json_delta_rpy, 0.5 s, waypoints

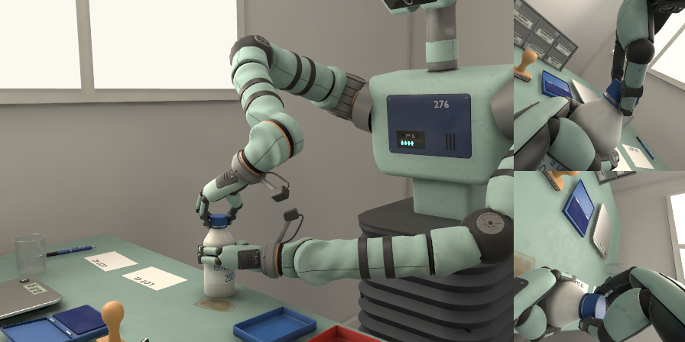R 524 -189 142, -34 -45 -83, 80 -59 -1, 17, tips 16 24 103, 20 57 106, 4 49 103. L 524 -210 84, -12 -99 -7, -99 12 0, 24, tips 14 -21 102, 17 -59 102, 4 -56 103. Camera 1099 522 365, -68 -72 -14, -72 69 -2

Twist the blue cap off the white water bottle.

{"right": {"position": {"x": 3.1, "y": 1.8, "z": 1.5}, "rotation": {"roll": -0.4, "pitch": -0.5, "yaw": 6.3}, "grip": 0.00, "thumb": {"thumb_x": 2.9, "thumb_y": 44.1, "thumb_z": -30.0}, "index": {"index_x": -5.0, "index_y": -31.2, "index_z": -15.7}, "middle": {"middle_x": 0.8, "middle_y": -16.2, "middle_z": -9.0}}, "left": {"position": {"x": -2.9, "y": -1.2, "z": -3.4}, "rotation": {"roll": 0.2, "pitch": -0.4, "yaw": -0.4}, "grip": 0.11, "thumb": {"thumb_x": 5.0, "thumb_y": -43.0, "thumb_z": -23.0}, "index": {"index_x": -1.0, "index_y": 28.5, "index_z": -10.1}, "middle": {"middle_x": 0.0, "middle_y": 12.1, "middle_z": -5.0}}}
